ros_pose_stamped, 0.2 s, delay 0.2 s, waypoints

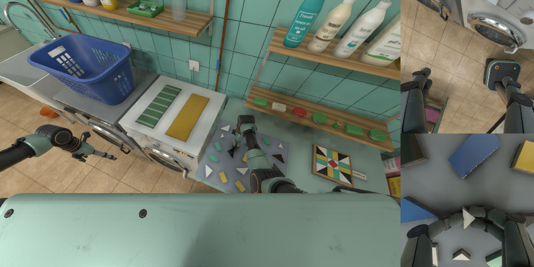R 511 -231 8, 0 0 -100, -97 26 0, 8, tips 0 -13 129, 12 11 130, -12 11 131. L 346 512 156, 0 0 -100, 0 -100 0, 126, tips 0 75 145, 12 -74 147, -12 -74 147. Base. Camera 120 2 801, 50 0 -87, 0 -100 0
right_pose: {position: {x: 0.5106, y: -0.2306, z: 0.0081}, orientation: {x: 0.610, y: -0.792, z: 0.000, w: 0.003}}
right_gripper: {position: 0.0077}
right_thumb: {thumb_x: 0.0000, thumb_y: -0.0135, thumb_z: 0.1288}
right_index: {index_x: 0.0115, index_y: 0.0113, index_z: 0.1305}
right_middle: {middle_x: -0.0115, middle_y: 0.0114, middle_z: 0.1307}
left_pose: {position: {x: 0.3461, y: 0.5119, z: 0.1563}, orientation: {x: 1.000, y: 0.000, z: -0.001, w: 0.001}}
left_gripper: {position: 0.1261}
left_thumb: {thumb_x: 0.0000, thumb_y: 0.0751, thumb_z: 0.1454}
left_index: {index_x: 0.0115, index_y: -0.0741, index_z: 0.1465}
left_middle: {middle_x: -0.0115, middle_y: -0.0741, middle_z: 0.1465}
base: {forward: 0.0000, left: 0.0000, turn_left: 0.000}

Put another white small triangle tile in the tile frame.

right_pose: {position: {x: 0.5106, y: -0.2306, z: 0.0241}, orientation: {x: 0.605, y: -0.797, z: 0.000, w: 0.002}}
right_gripper: {position: 0.0000}
right_thumb: {thumb_x: 0.0000, thumb_y: -0.0106, thumb_z: 0.1273}
right_index: {index_x: 0.0115, index_y: 0.0092, index_z: 0.1295}
right_middle: {middle_x: -0.0115, middle_y: 0.0086, middle_z: 0.1294}
left_pose: {position: {x: 0.3461, y: 0.5123, z: 0.1562}, orientation: {x: 1.000, y: 0.000, z: -0.001, w: 0.001}}
base: {forward: 0.0005, left: 0.0001, turn_left: 0.001}
